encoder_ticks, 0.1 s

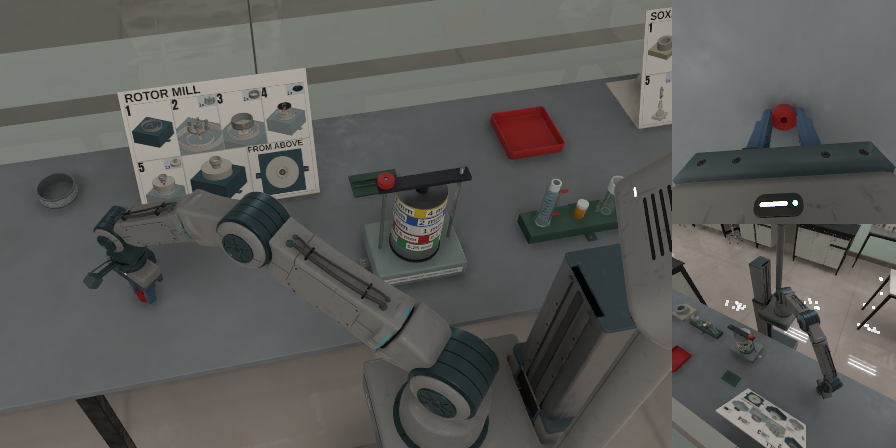R joints 43 66 8 58 -9 56 103, 579 -429 15, 0 0 -100, 67 -74 0, 30. Torso joints 530. Base. Camera 333 424 1238, -12 -61 -78, -98 20 0
2541,2797,2141,2713,1945,2689,3218,30,530,0,0,2048

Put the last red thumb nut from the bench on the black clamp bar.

2543,2779,2142,2727,1946,2693,3213,0,530,0,0,2048
